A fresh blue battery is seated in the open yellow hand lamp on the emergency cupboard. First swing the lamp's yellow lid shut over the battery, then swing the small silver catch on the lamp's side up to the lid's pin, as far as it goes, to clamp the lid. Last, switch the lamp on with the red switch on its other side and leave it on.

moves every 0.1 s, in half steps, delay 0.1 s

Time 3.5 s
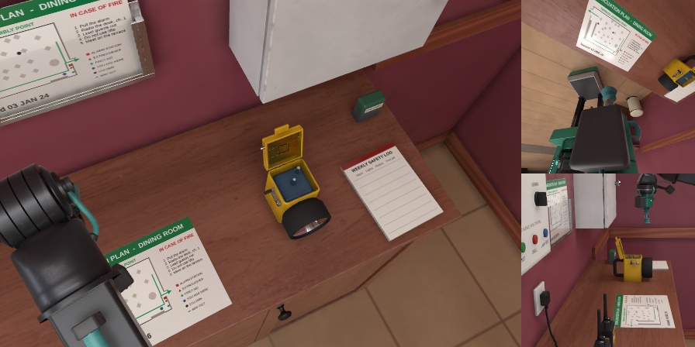C564 R455661295500600500533500594040e469620275

hold
R509502505501504501500
R522504514503508503500
R538508526503514505500
R552514538505520507500
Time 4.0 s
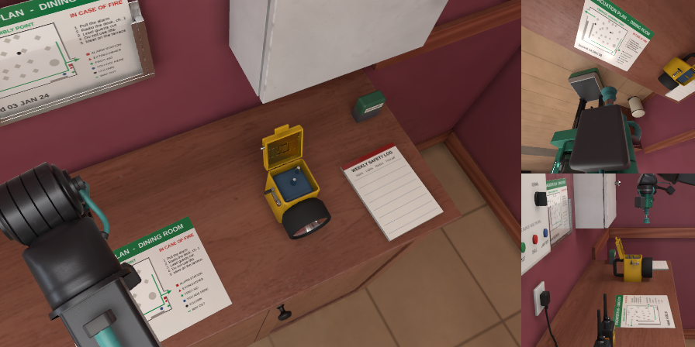C564 R458662297499600501537499593040e471620276

R565518550506524508500
R574518558506524508500
R581518562506524508500
R581520562506524508500
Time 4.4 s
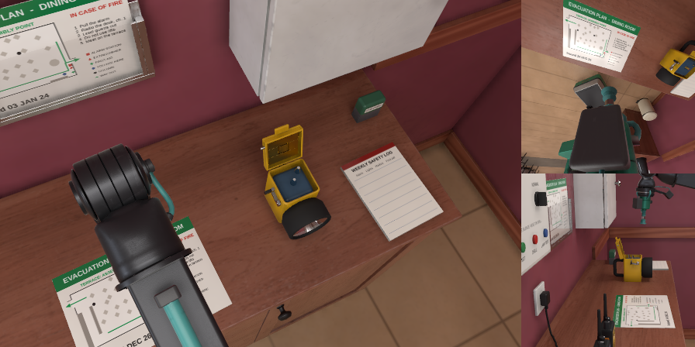C564 R472665308493600506552498585040e486623283

R583520563507524507500
R579520562507524507500
R579520565507524507500
R576522565506524508500
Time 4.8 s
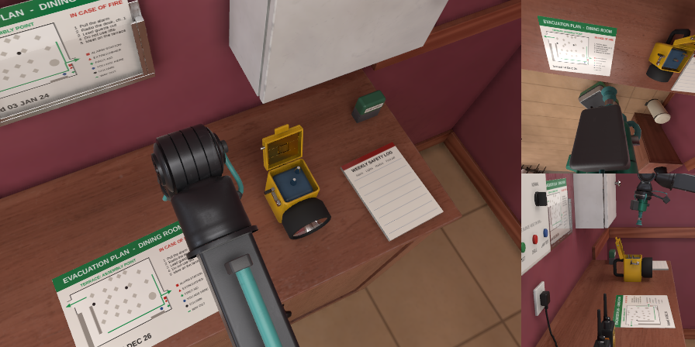C564 R489670321489599512566498575040e503627292

R577524566508524509500
R577524566508524509500
R573522565506524508500
R570520568507524507500
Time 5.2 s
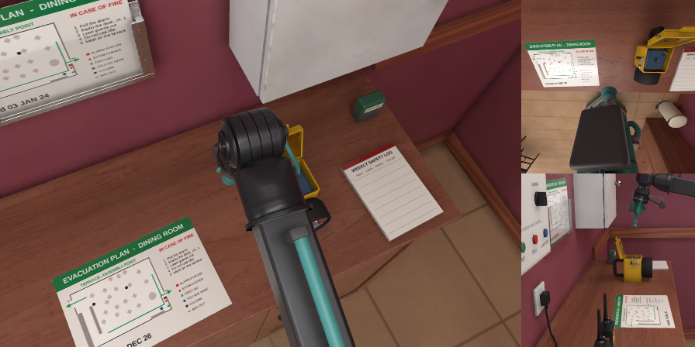C564 R506675335486597519579499562040e519632301

R569518570507524507500
R569520573506524508500
R563520570506524508500
R556518563507524507500
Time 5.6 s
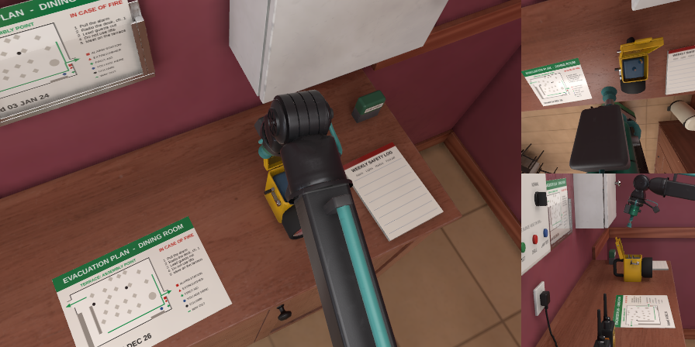C564 R520679350484595526588502547040e532637312

R542512549507522507500
R533510535505520507500
R520508523503516505500
R512506513503510503500
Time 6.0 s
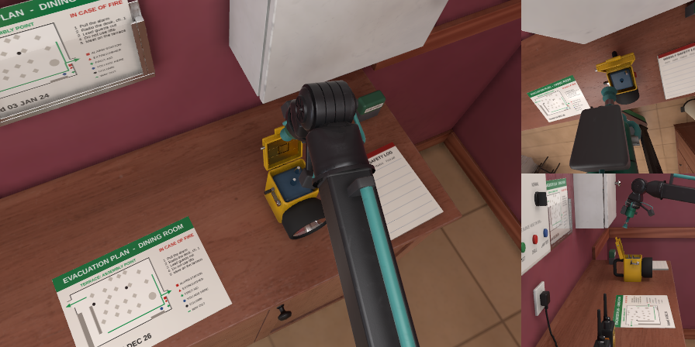C564 R529682360484593532594505533040e541640320

R507502507
R504500504
hold
hold
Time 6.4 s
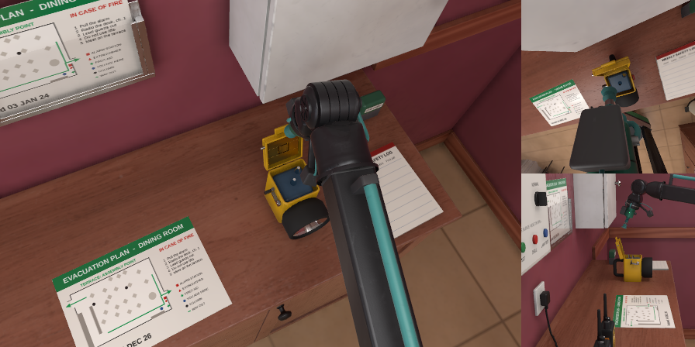C564 R530682361484593534595505531040e543641321

R499502501501500501500
R495506517507500504500
R488514535513500506500
R482526551513500506500
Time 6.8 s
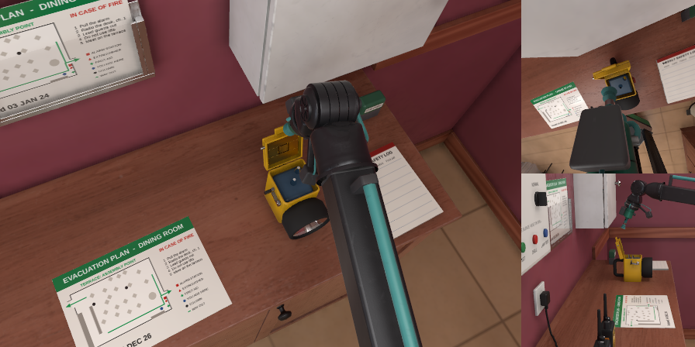C564 R529683364483591537595505531040e543642321

R479534556512500505500
R483540549
R488544532
R496540510
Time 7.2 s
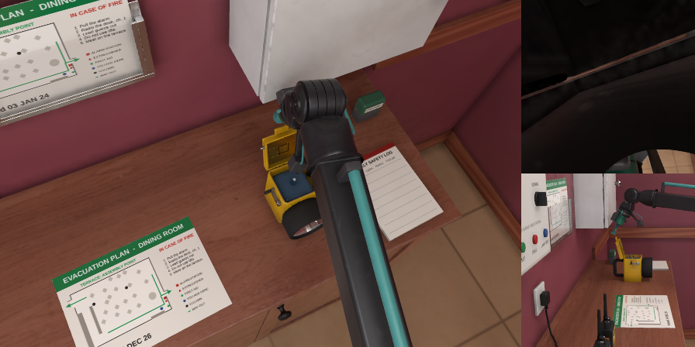C564 R526691374480588543595506531040e541650328

R502532491
R511524472501500496500
R516512458502500491500
R517500448501502484500
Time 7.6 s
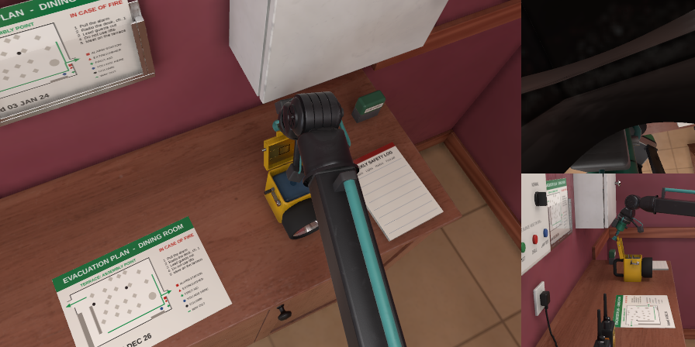C564 R527697371482588543595504531040e541656327

R514496451499502477500
R514502451497502470500
R516510450495502466500
R516518450494504465500
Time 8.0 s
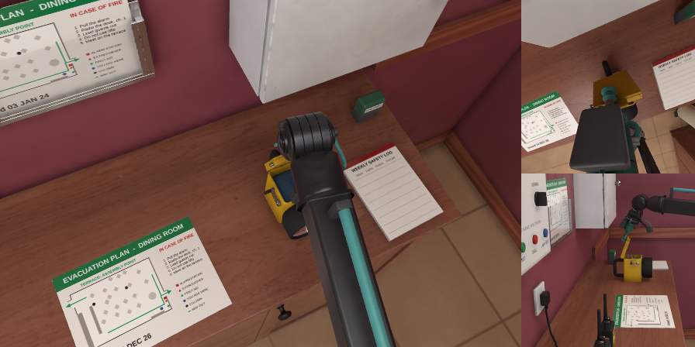C564 R530697360498590543595488530040e538655317

R516524452492506464500
R512532457492508464500
R509536463491508465500
R510538471493510469500
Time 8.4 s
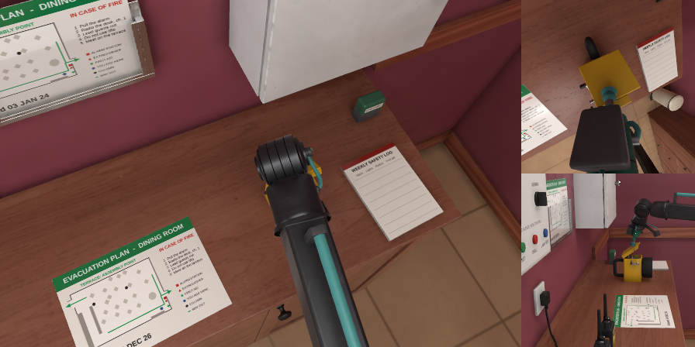C564 R533703351523590537590465527040e530660309

R510536477493510475500
R509532481493508481500
R505526486496504483500
R485508489500504479500
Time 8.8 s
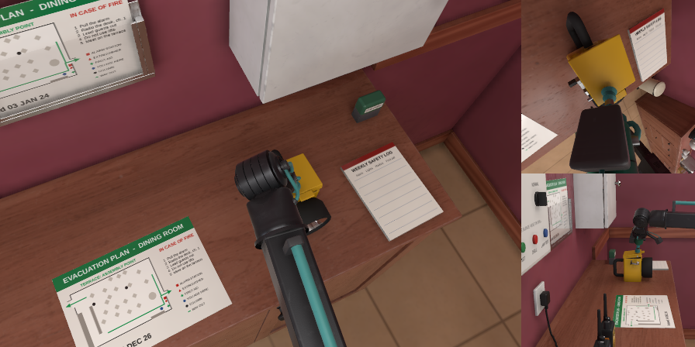C564 R535710346541586531584452524040e524668307

R463490491504508471500
R437488492508512467500
R423502493511514467500
R428532497514512469500
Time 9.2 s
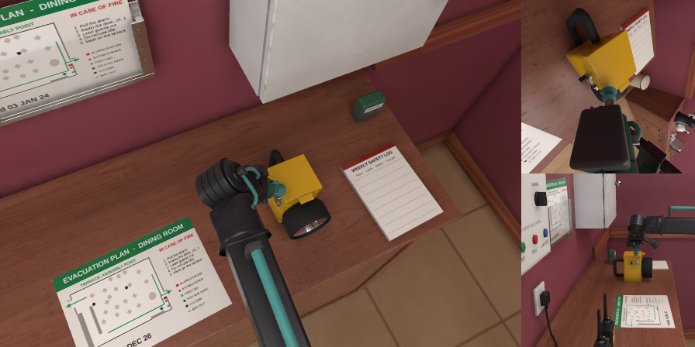C564 R526709344559575531574435517040e510672306

R446556503516508474500
R469566507512504484500
R489562509505502494500
R500544508
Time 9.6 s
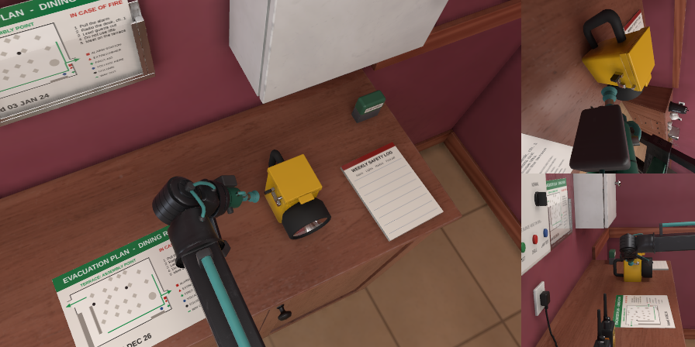C564 R516720345571561534563423507040e493687306

R503524505
R503510503
hold
R500502500
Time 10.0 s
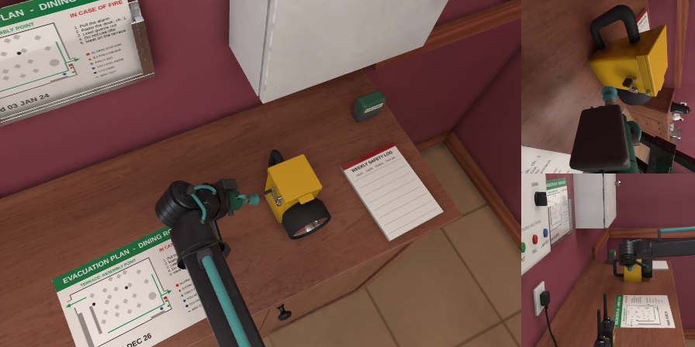C564 R517725346572561533563423506040e493693307

hold
hold
R512504508
R525508514
R528506514500498500500
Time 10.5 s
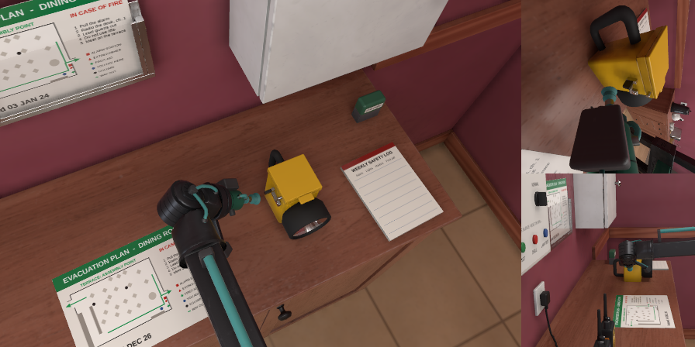C564 R518726347571561533563423507040e493694308

R519498509
R509484505
R502474507
R499470507
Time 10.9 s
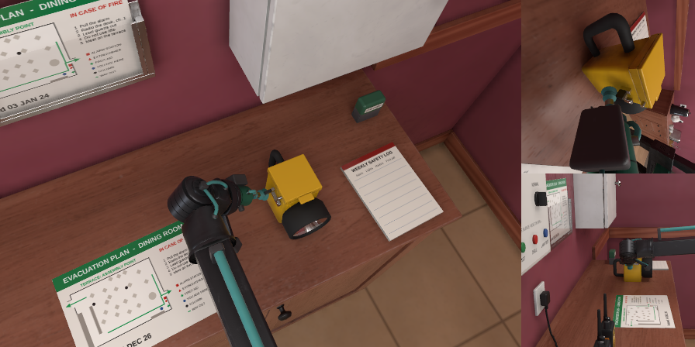C564 R521725349571561534563423507040e497693310

R500468506
R504468501499500501500
R508470497497500503500
R509474492497500506500
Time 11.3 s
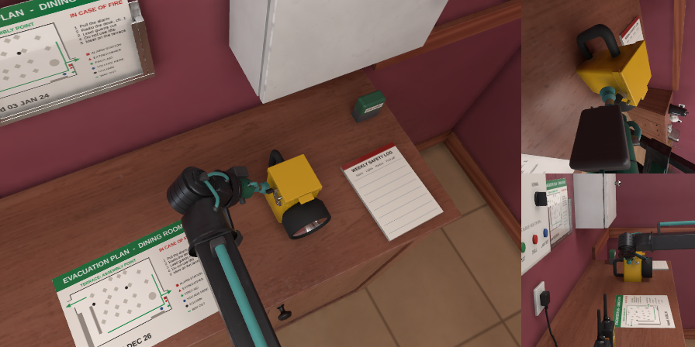C564 R522718350571562534564423508040e498687311

R507478490496500507500
R505484491496500510500
R503490494494500513500
R494490500492500517500
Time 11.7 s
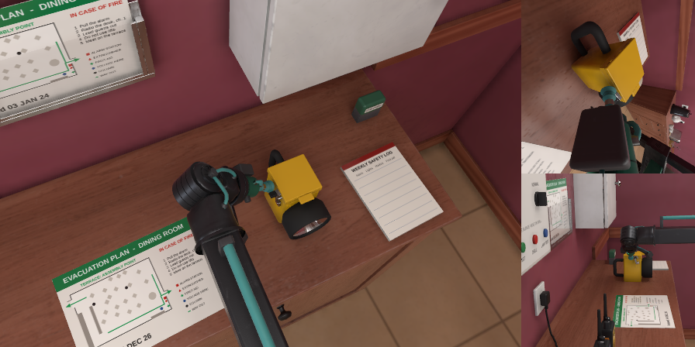C564 R523714348567567532569428510040e501681310

R488484505488500522500
R490476505486500528500
R501470501483500534500
R511472494484500536500
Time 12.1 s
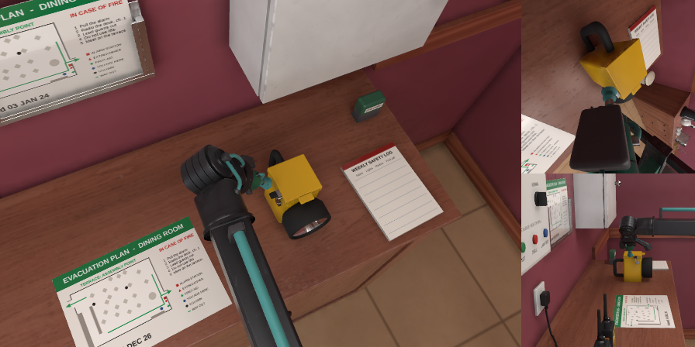C564 R522710349554581525580442515040e504673313

R515478489484500536500
R519492485482500535500
R522502485482500535500
R518510486484500536500
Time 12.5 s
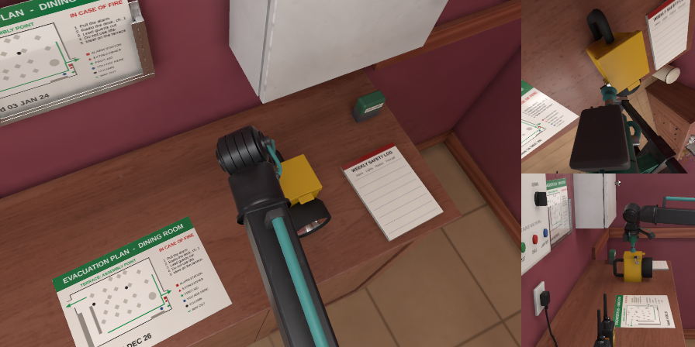C564 R525707346531594514592467521040e517663315

R509514490484500536500
R505514494485500532500
R504510498486500528500
R503506500491500519500
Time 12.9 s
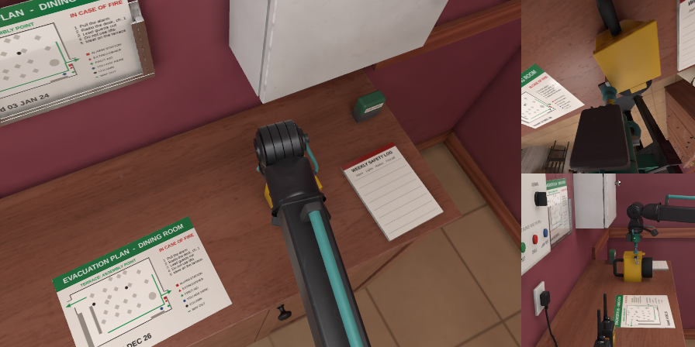C564 R527709344507600503597493524040e529663318

R500504500495500509500
hold
hold
hold
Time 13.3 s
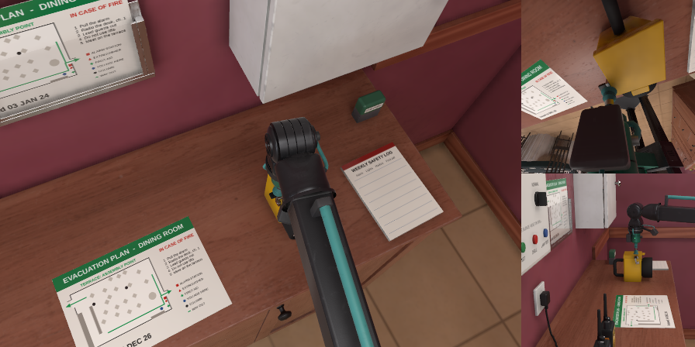C564 R527710344500600500597500524040e533663320

R500516500
R497530500
R497536500
R499528499
R500522500500490500500
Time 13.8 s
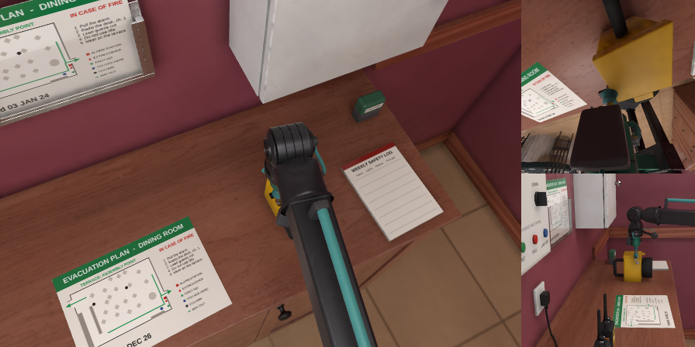C564 R527715344500600500597500524040e533667320

R503522500500478500500
R501522499500462500500
R503522497500450500500
R503522497497444500500
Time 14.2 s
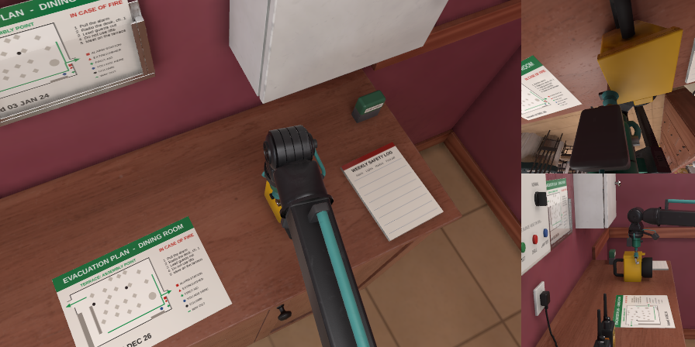C564 R527715344500600501593499537040e533668320

R503522497497442500500
R504522498500440500500
R506522500500442500500
R507524498499442499500
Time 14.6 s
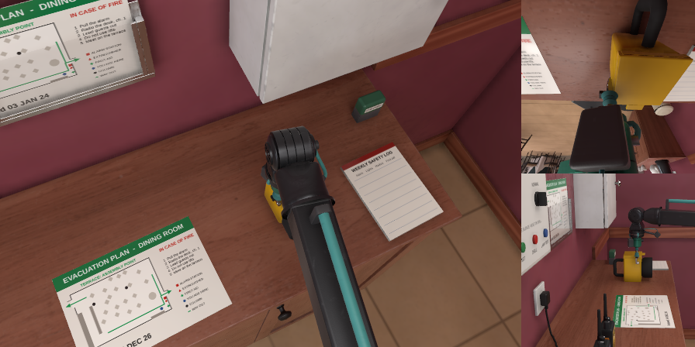C564 R528715343500600501570500571040e534668319

R508520500499444499500
R507510501500460500500
R506494503500480500500
R503472503499498501500
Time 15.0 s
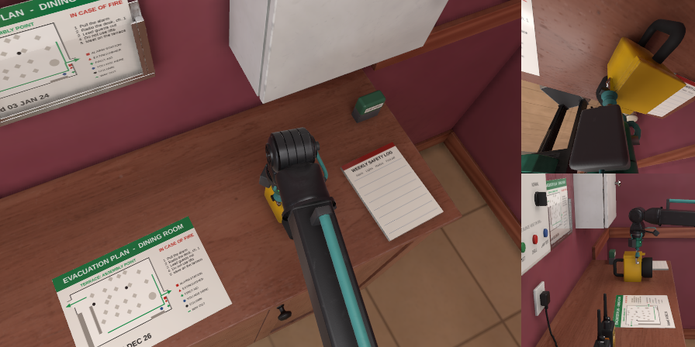C564 R528715343500600501540499592040e534668319

R504452504499510501500
R518448510499516507500
R535458521501518514500
R559478539501516520500
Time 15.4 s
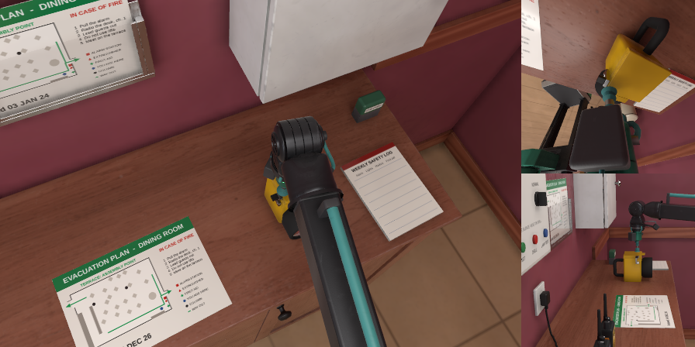C564 R530707344498600500544501590040e537660320

R572494554501514525500
R576516560501514525500
R568530556503512521500
R548534540502508513500
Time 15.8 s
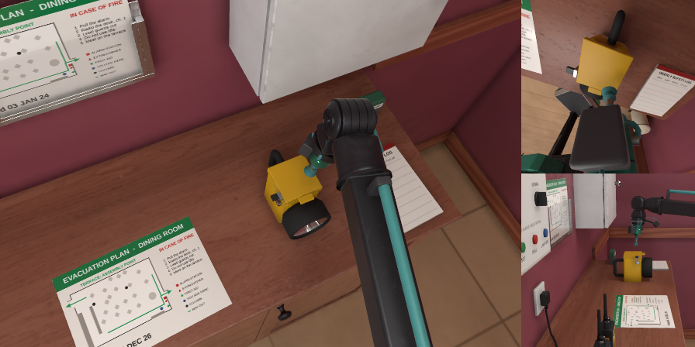C564 R544705354482598502553508585040e556659328

R530530524502504507500
R515522511
R504512504
hold
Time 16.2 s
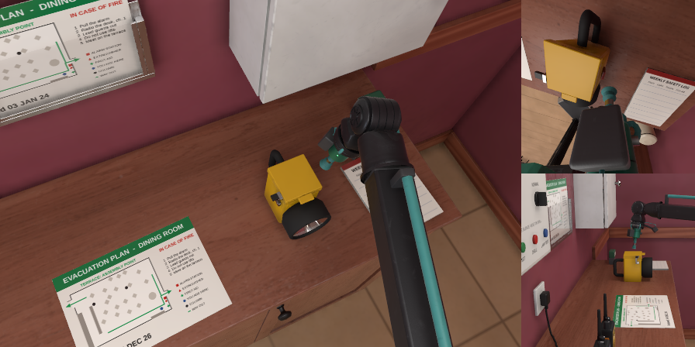C564 R551711360475597504555511583040e565666333

hold
hold
R500516503
R499534504
R499550504
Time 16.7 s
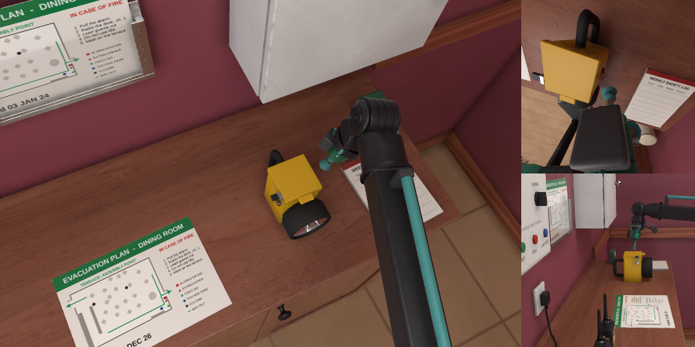C564 R551713360476597504555511583040e565667333

R497556500
R494544497
R488528495
R485512492
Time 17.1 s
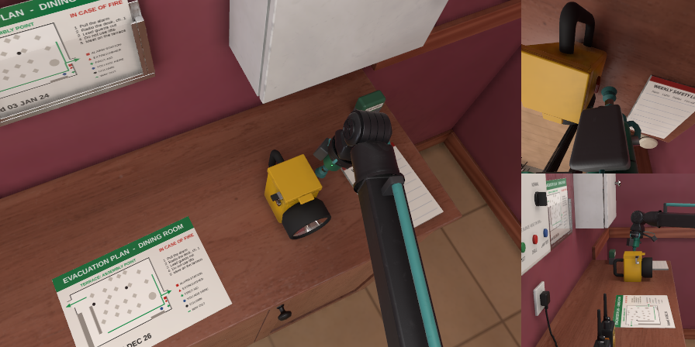C564 R551723361475597504555511583040e565676334

R485500492
R488492492
R493488496
R496484496
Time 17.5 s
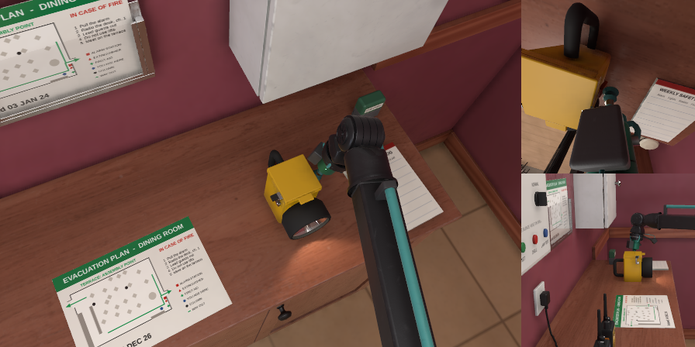C564 R548724359476597504555511583040e562677332

R497482497
R504478501
R514470505
R527452497
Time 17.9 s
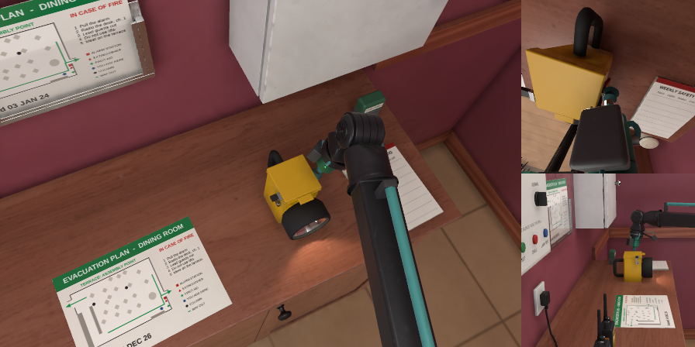C564 R547720359476597504555511583040e562674332

R536434487
R537422471
R535420461
R533420457
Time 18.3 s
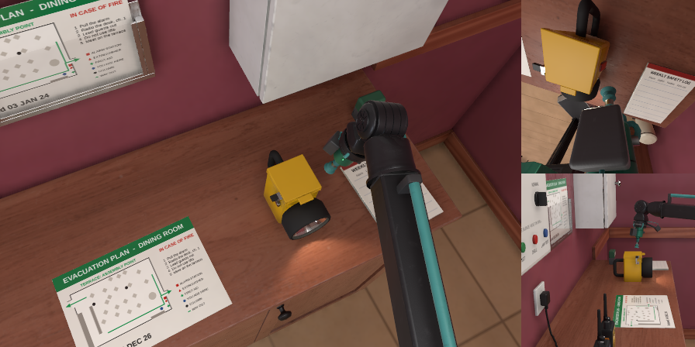C564 R554708356476597504555510583040e568663330

R530428457
R519446466
R512466478
R505482488
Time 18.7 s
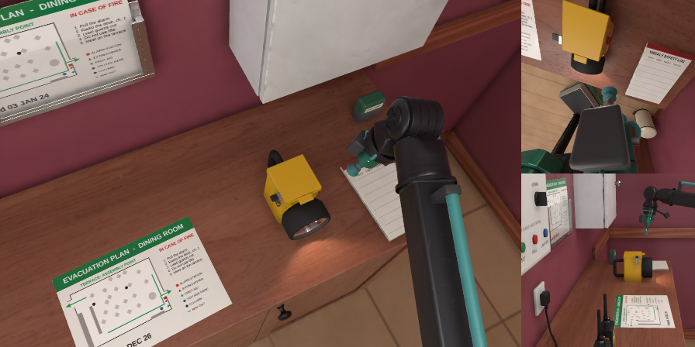C564 R560693348476597504555510583040e573649321

R503490494
hold
hold
hold
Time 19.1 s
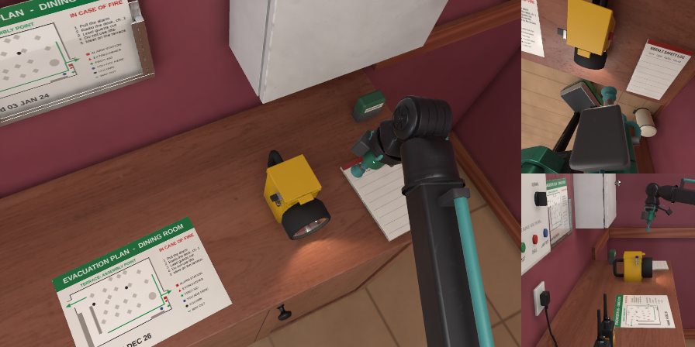C564 R561690346476597504555511583040e574647320

hold
hold
hold
hold
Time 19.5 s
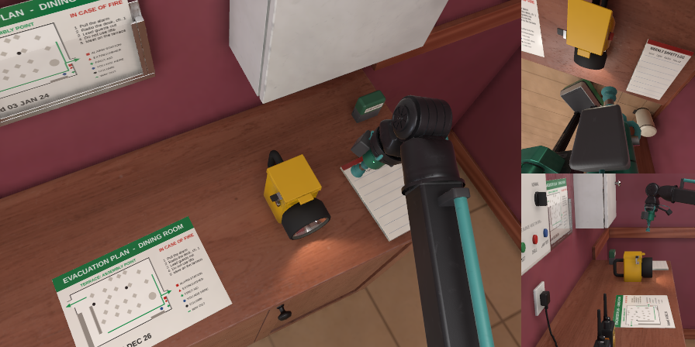C564 R561690346476597504555511583040e574647320

hold
hold
hold
hold
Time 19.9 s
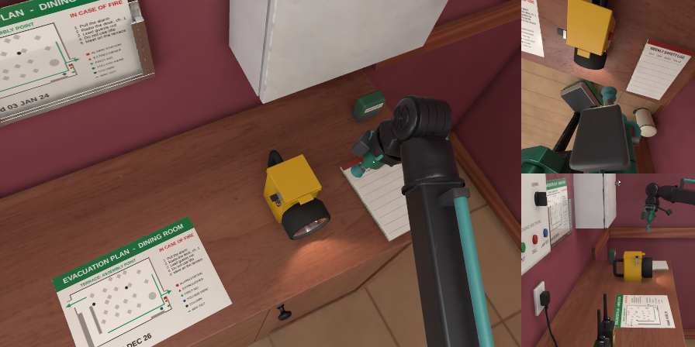C564 R561690346476597504555511583040e574647320

done
